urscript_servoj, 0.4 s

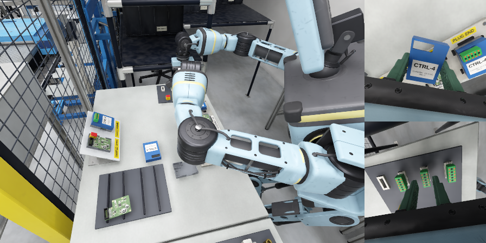R joints 119 29 -85 64 -92 94 -86, 643 -239 64, 0 0 -100, -85 -52 0, 29. L joints 121 14 -86 87 91 -95 63, 516 17 72, 0 0 -100, -18 -98 0, 59. Torso joints 376. Base. Camera 334 603 624, 24 -67 -70, -93 -36 3
servoj([2.0848, 0.5123, -1.4904, 1.1218, -1.6073, 1.6486, -1.5092]) # right
rq_move(188) # right
servoj([2.1046, 0.2383, -1.5006, 1.5170, 1.5893, -1.6502, 1.1033]) # left
rq_move(119) # left
set_torso([0.376])
set_base([0.000, 0.000, 0.0000])

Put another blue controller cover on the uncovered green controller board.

servoj([2.0894, 0.5119, -1.5096, 1.1198, -1.5950, 1.6368, -1.5098]) # right
servoj([2.0931, 0.1778, -1.5047, 1.6359, 1.5868, -1.6428, 1.9615]) # left
rq_move(141) # left
set_torso([0.378])
set_base([0.000, 0.000, -0.0002])
